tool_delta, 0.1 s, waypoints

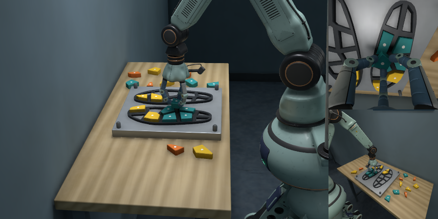R 18 701 1374, 0 100 -2, -48 -2 -88, 29, tips 0 -21 145, 20 11 145, -19 12 145. Base. Camera 784, -2 47 88, 100 4 0

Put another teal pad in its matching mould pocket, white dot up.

R491422501501500463486t500525486i465481475m535479473 B500500500
